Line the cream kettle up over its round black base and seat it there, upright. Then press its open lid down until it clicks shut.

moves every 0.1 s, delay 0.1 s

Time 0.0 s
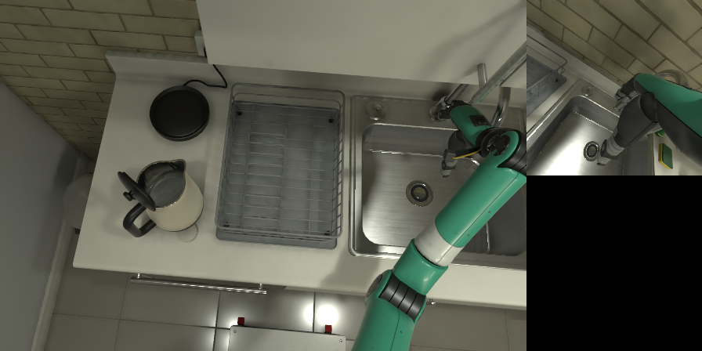C571 R610722350500600500508500600119t521487652i530630654m506630655

hold
Rt509504502i500504498m500501500
Rt546532501i502518492m500511498
Rt571569484i504529484m500528494
Rt562600459i506535476m500542485
Rt514606442i506531473m501544475
Rt479577454i504520481m501525483
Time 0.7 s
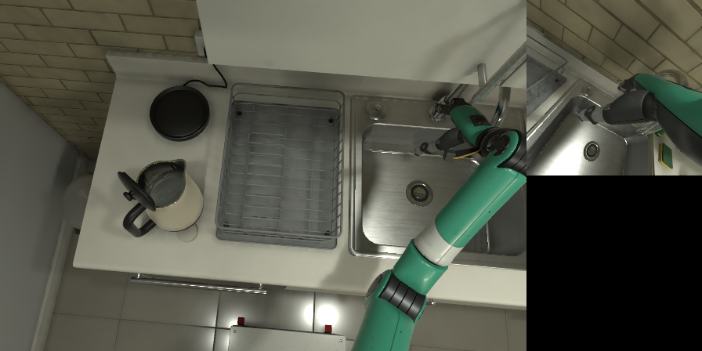C571 R610722350500600500508500600087t595551638i534656640m506659648

Rt477536479i501507493m501513488
Rt486510497m500503497
Rt498500501i499478512m500488509
Rt502497503i497450513m500457519
Rt502497503i497438502m500434511
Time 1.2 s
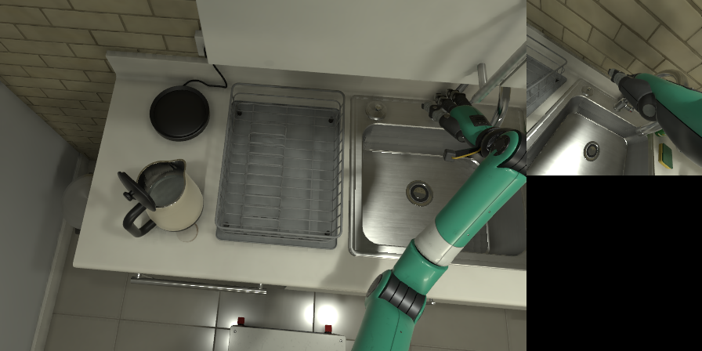C571 R610722350500600500508500600031t578624594i536667631m506683632

Rt503497502i498455491m500439497
Rm500464491
Rt501498501i500493495
Rt503497501i500498498m500495498
Ri500497498m500496498
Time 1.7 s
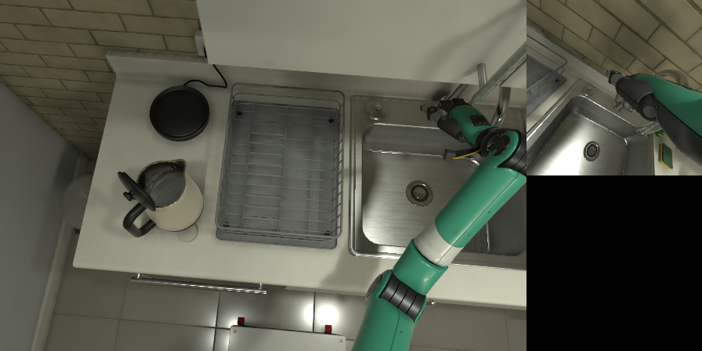C571 R610722350500600500508500600000t581621597i533601631m507607639

R491498500500499499500i500493495m500491493
R478496499500497497500t499500500i500492495m500491494
R464492497500496494500t497501500i500493496m500492495
R454487495501495491500t500499500i499496500m500496500
R449483493502494490500
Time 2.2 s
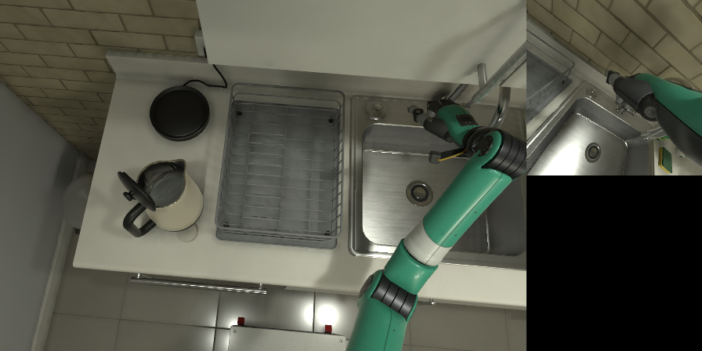C571 R601720349505600500504499600000t582619598i533592624m507596631

R447480491503494490500i500499501
R447478489503495489500
R448477488504495489500
R450477487505495489500
R451479486505495489500
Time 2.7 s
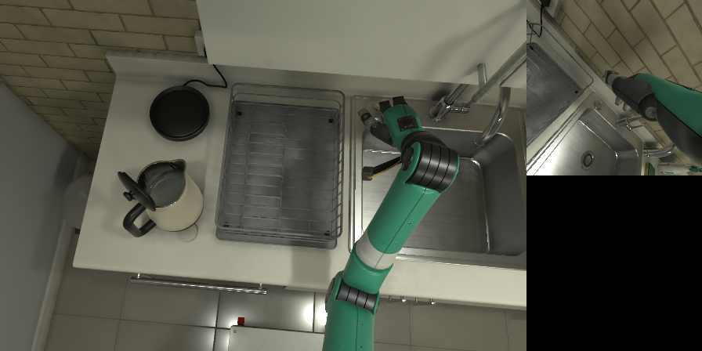C571 R573709345525596509493492599000t583617598i533590625m507594632

R450481485505495490500
R449483484505496491500
R448485482505496491500
R449487481505496491500
R450488480504496492500
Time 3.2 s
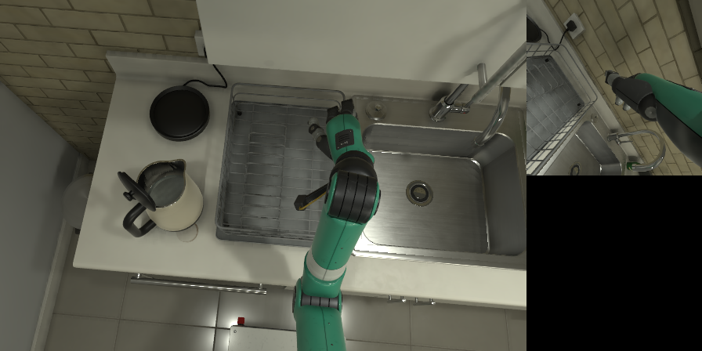C571 R546699336542588523482483597000t583617598i533590625m507594632

R451490480504497493500
R452492479504497494500
R452492477504497494500
R453493475503497494500
R453495473502497495500
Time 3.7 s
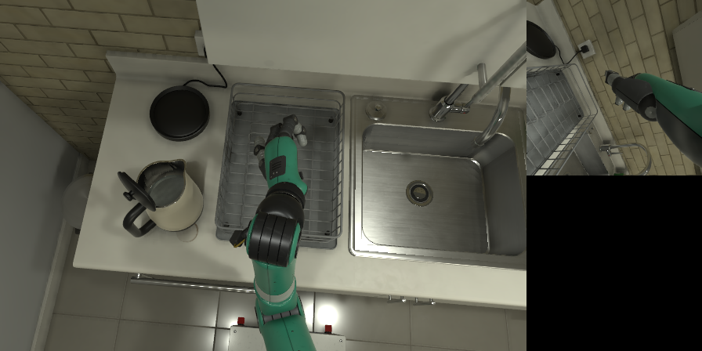C571 R519693325551579534473477594000t583617598i533590625m507594632

R453496471502497495500
R452498470501497495500
R452501471501497494500
R452503473501497494500
R451504473500497494500
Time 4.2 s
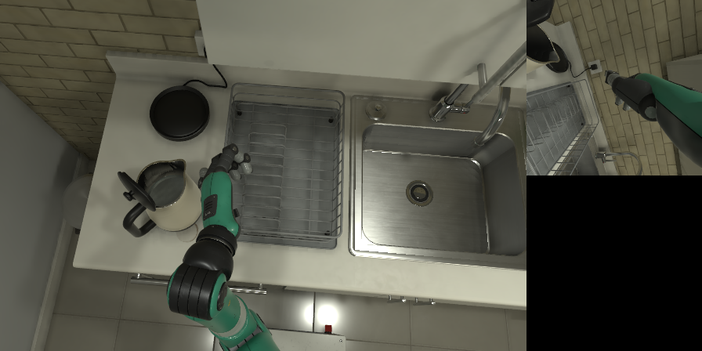C571 R493691309557571541465476591000t583617598i533590625m507594632

R451505474500497494500
R452506475501497493500
R452507476501497492500
R451508479501497492500
R450509483502497492500
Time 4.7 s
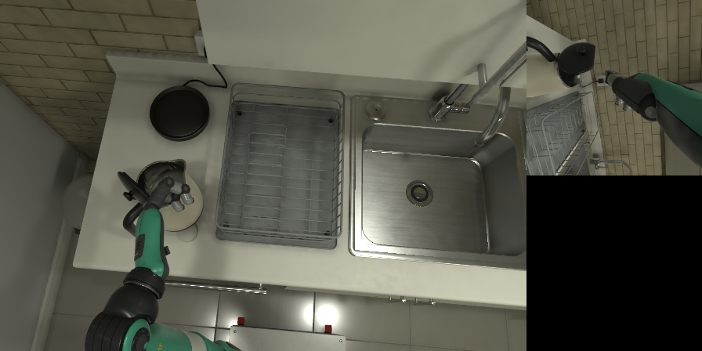C571 R466693295564562545457480588000t583617598i533590625m507594632

R450514486503497492500
R451519488503496492500
R453524492503496492500
R453526497503496492500
R456531502503496492500
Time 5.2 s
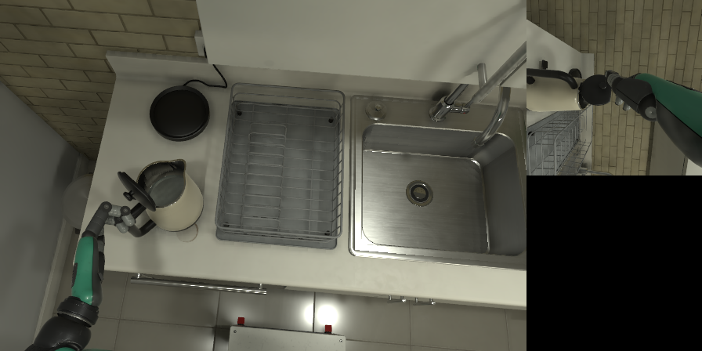C571 R439702288570549552449482584000t583617598i533590625m507594632

R461536507503495492500
R466541511503494492500
R471544514503494492500
R477545516502493492500
R482544519502493492500
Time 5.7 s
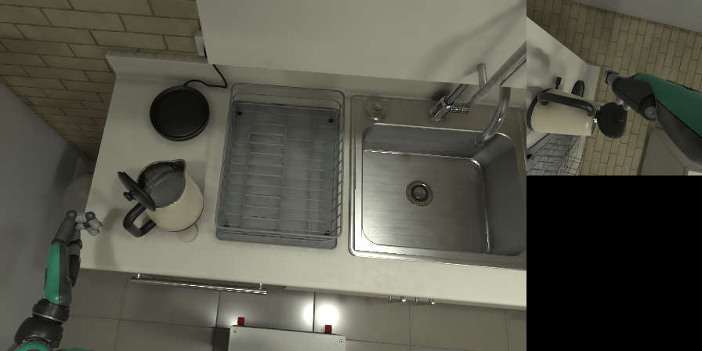C571 R418721292573533561440486579000t583617598i533590625m507594632

R488536517502493493500
R493527513502493495500
R496516508502495497500
R499507504
hold
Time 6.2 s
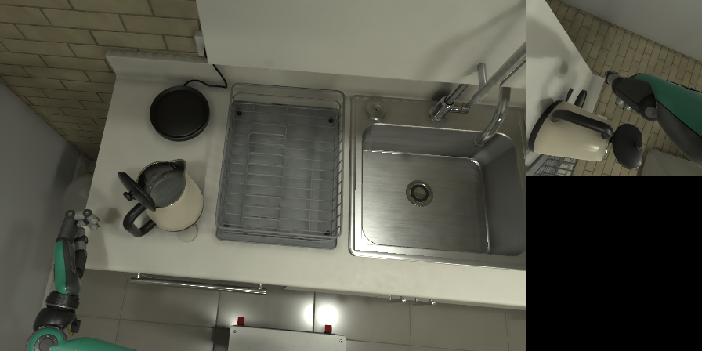C571 R411738299569520569431491572000t583617598i533590625m507594632

hold
R501500502
R507504505
R514508508499499500500
R520511511
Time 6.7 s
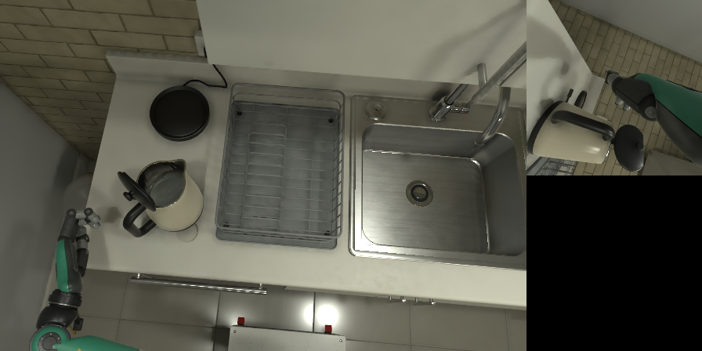C571 R412739300569521570430491571000t583617598i533590625m507594632

R522512512499499501500
R523514511
R524513511
R525512509
R525511506
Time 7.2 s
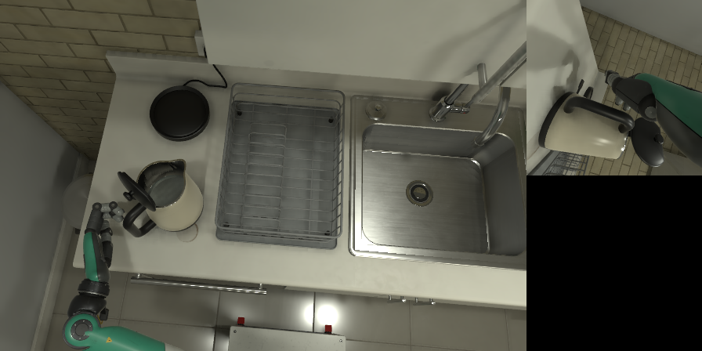C571 R424746306567522570429492570000t583617598i533590625m507594632

R520509502500499501500
R514505500
R507502500
R502500500
Rt499501500
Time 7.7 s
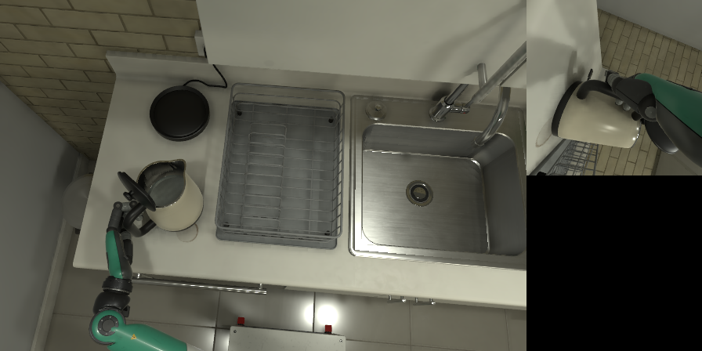C571 R433750308566523571429491569000t583617598i533590625m507594632

hold
Rt500500501i499492494m500491494
Ri499481481m500478479
Ri500477472m500473469
Ri500490489m501488488
Rm500499498
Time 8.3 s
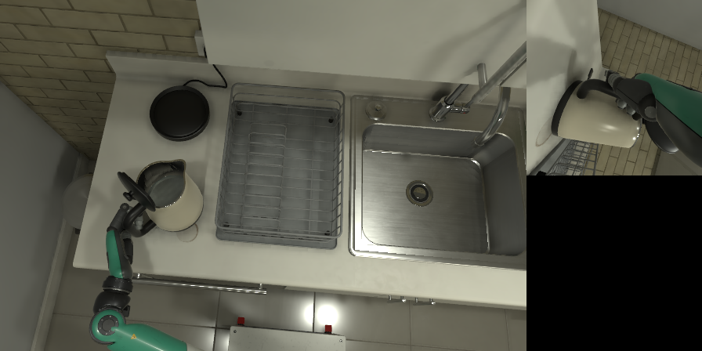C571 R434750308566523571429491570000t584618597i532568604m507568606

R500500499500500499500i500499497m500499498
R500500500i500498496m500498496
Ri500497495m500497495
Ri500497495m500498495
Rm500498495
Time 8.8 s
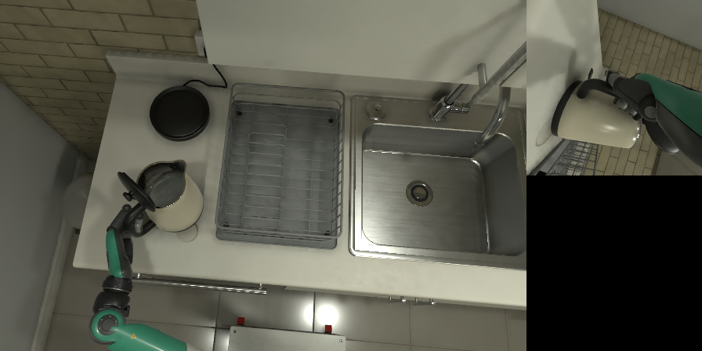C571 R434750308567523571429491570000t583618597i532567604m507568604

Ri500498496m500498495
Ri500498496m500498496
R501499499m500499496
Ri500498496m500499496
R501500500
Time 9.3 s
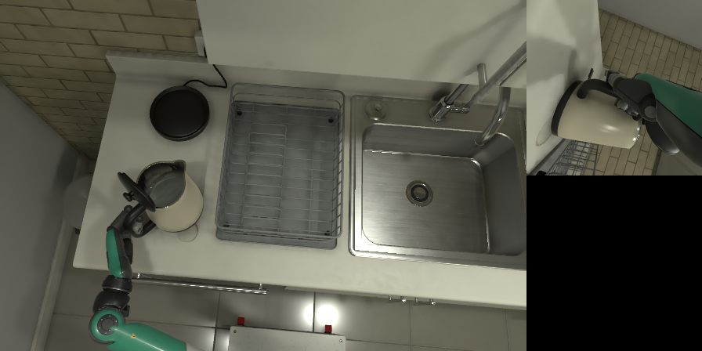C571 R434750308567523571429492570000t584618598i532564601m507566597

Rm500499497
R501499500
R500497500504498497500i500499498
R498495501508496495500
R498493502510496494500
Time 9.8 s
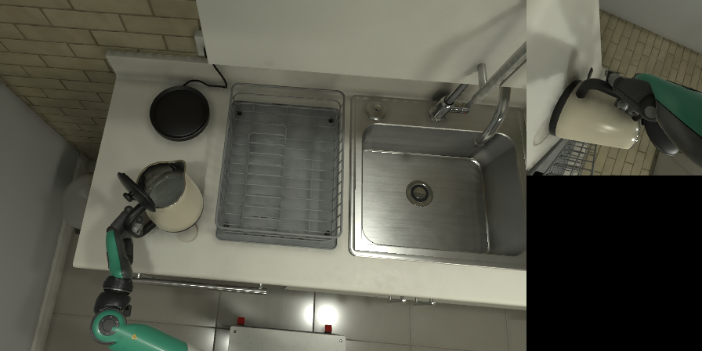C571 R433749308566519573427492568000t584618597i532562600m507565596

R498491502509496494500
R500486502506497496500m500500498
R501479501504499498500
R501471500
R501467499503500499500
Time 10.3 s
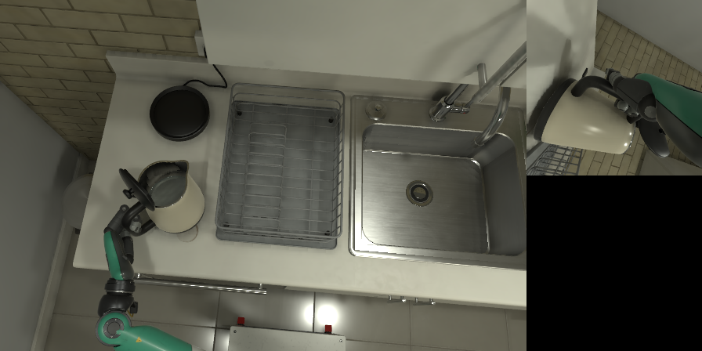C571 R433741309563509577423490564000t584620594i532562600m507564597

R500476499i500500498m500500497
R500490499
hold
hold
Ri500500498
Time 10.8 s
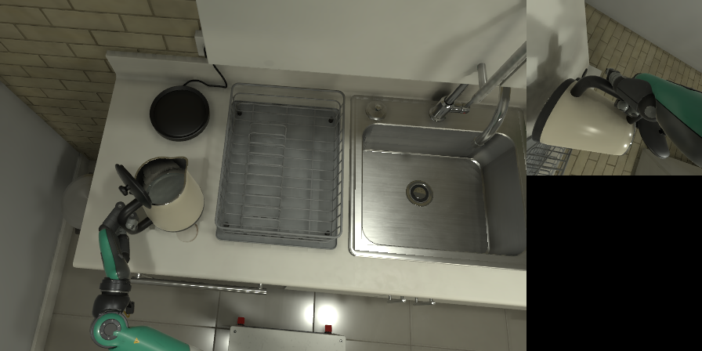C571 R433736309563509577423490563000t584620594i532561600m507563596

R500497500503500499500
R500495504504500498500
R499493513
R498491523503501498500
R496491532503501499500t499498504i500500498
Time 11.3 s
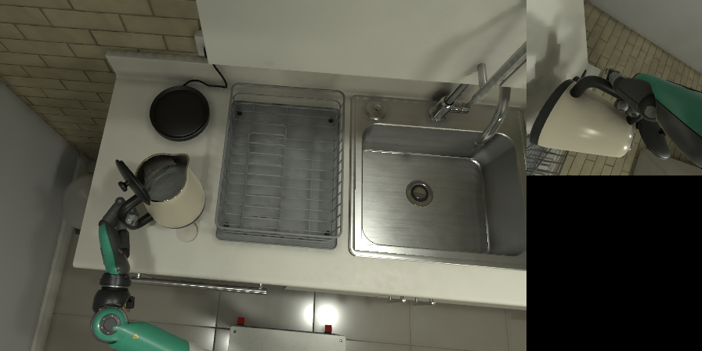C571 R433735313563507577424490564000t584620594i531561600m507563596

R496491539503500499500
R496492545
R496492548503499499500
R496493548503500499500
R496493549
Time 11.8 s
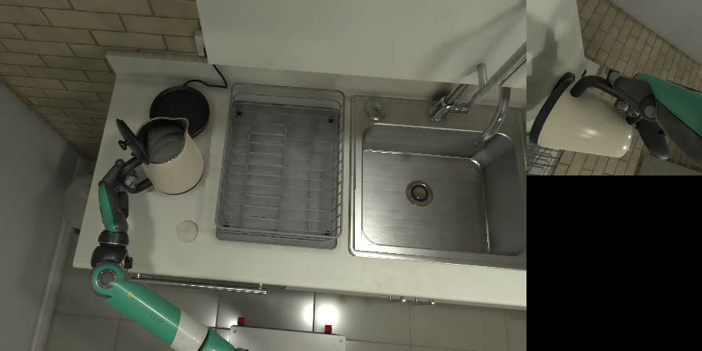C571 R431732337565506576425489565000t584620594i531561600m507563596

R495493548
R496493547
R497494548502499499500
R498495549
R497496549502499499500
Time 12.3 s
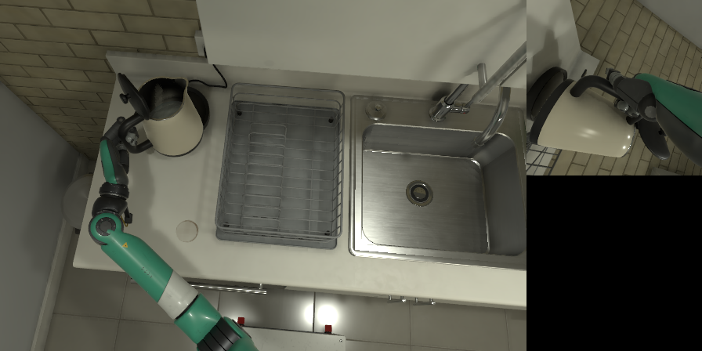C571 R429731364566505575426489566000t584620594i531561600m507563596

R496500545
R496505538
R497510526
R499511514
R500507505
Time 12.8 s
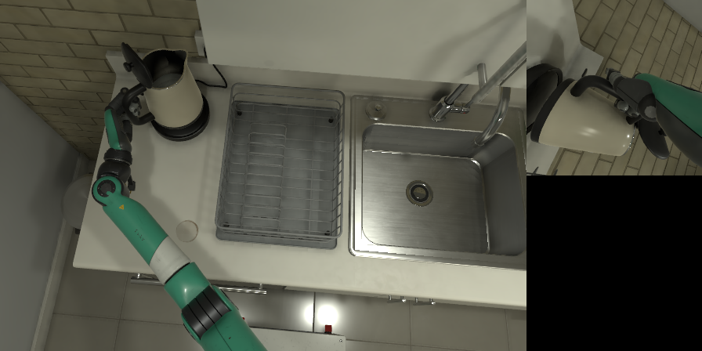C571 R427735384566505575426489566000t584620594i531561600m507563596

R499501500
hold
R500496499502500499500
hold
hold
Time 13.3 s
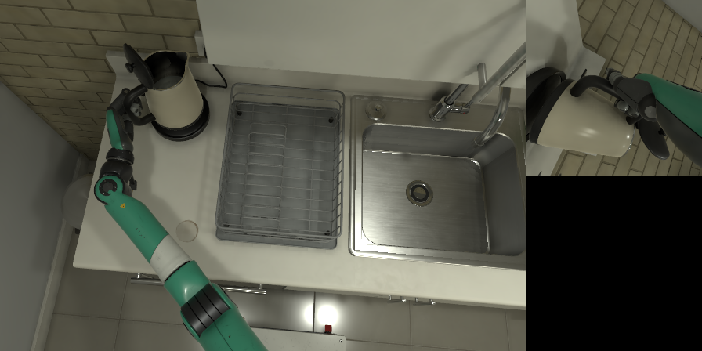C571 R427737385565506575425489566000t584620594i531561600m507563596

R502500498
R503504497
R502508497
R500510498502500498500
R499509498
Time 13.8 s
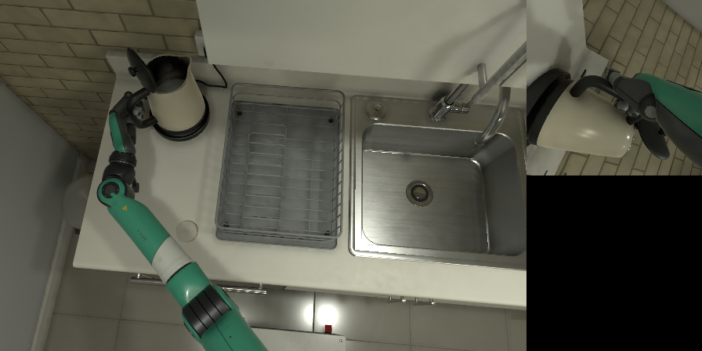C571 R428741384566506575425489566000t584620594i531561600m507563596

R500506498
R500502498
hold
hold
hold
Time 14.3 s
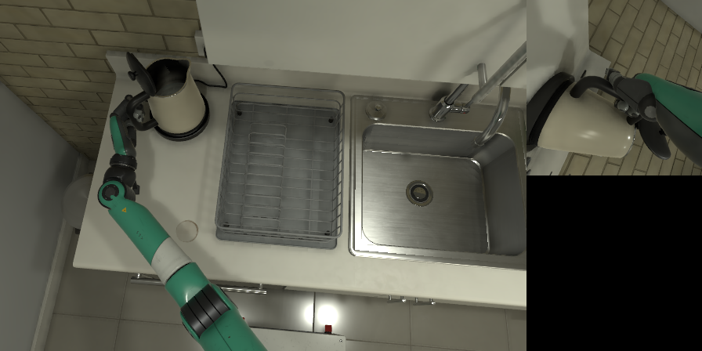C571 R427743384565505575425489566000t584620594i531561600m507563596

R501503500498500500500i500501501m500501501
R501503500496500501500i501508511m500508517
R501503500497500501500i501522521m500520530
R500502499498499500500i502526520m500528530
R500501500497499501500t501498502i501521513m500522518
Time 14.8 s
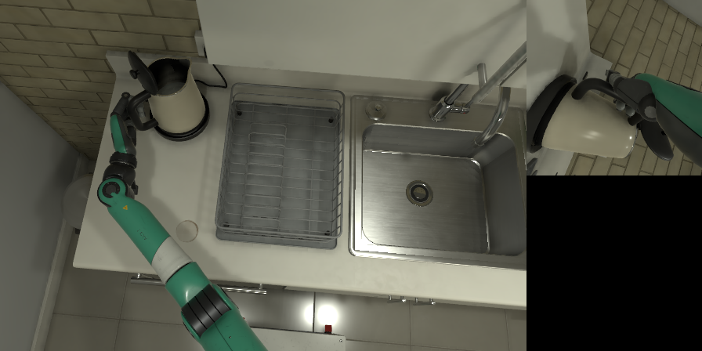C571 R427744384565511575426490566000t582619597i533574617m507575620

R501501500497500501500i500513506m500514508
R501500501497500501500i500505502
R499500501497499502500t501499501m500502501
R493499501497499502500
R486496501
